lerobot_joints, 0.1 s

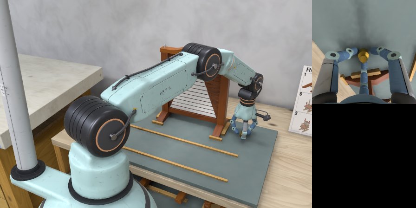R joints 21 71 49 2 55 -156, 616 -244 35, 0 0 -100, -70 71 0, 37, tips 0 -27 147, 23 13 146, -23 13 147. Torso joints 302. Base. Camera -459 -393 787, 77 40 -50, 45 -89 -3
{"j1.pos": 20.8, "j2.pos": 70.7, "j3.pos": 48.6, "j4.pos": 2.1, "j5.pos": 55.3, "j6.pos": -156.3, "grip.pos": 26, "thumb_x.pos": 0.0, "thumb_y.pos": -27.1, "thumb_z.pos": 146.9, "index_x.pos": 22.7, "index_y.pos": 13.3, "index_z.pos": 146.4, "middle_x.pos": -22.8, "middle_y.pos": 13.1, "middle_z.pos": 146.7, "t1.pos": 302.2, "forward.pos": 0.0, "left.pos": 0.0, "turn_left.pos": 0.0}

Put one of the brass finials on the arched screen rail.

{"j1.pos": 20.8, "j2.pos": 70.8, "j3.pos": 48.4, "j4.pos": 2.1, "j5.pos": 55.3, "j6.pos": -156.3, "grip.pos": 24, "thumb_x.pos": 0.0, "thumb_y.pos": -24.1, "thumb_z.pos": 146.9, "index_x.pos": 20.9, "index_y.pos": 12.4, "index_z.pos": 146.4, "middle_x.pos": -20.4, "middle_y.pos": 11.7, "middle_z.pos": 146.7, "t1.pos": 302.2, "forward.pos": -0.1, "left.pos": 0.0, "turn_left.pos": 0.0}
